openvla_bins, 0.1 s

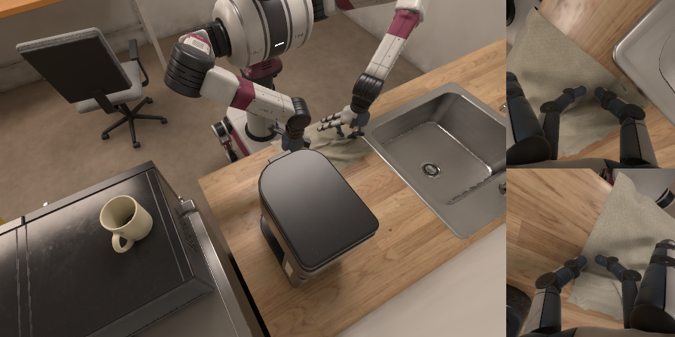R 140 -42 942, 6 50 86, 47 -78 42, 11, tips 0 -15 144, 23 98 133, 0 14 146, -23 99 133. L 358 -129 980, 4 50 86, 91 34 -24, 11, tips 0 14 145, 23 -103 129, 0 -14 147, -23 -102 129. Camera 1723, -5 -51 -86

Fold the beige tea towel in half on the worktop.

130 133 125 128 129 129 30 128 128 128 128 128 128 128 128 128 128 128 128 131 135 124 128 128 129 30 128 128 128 128 128 128 128 128 128 128 128 128
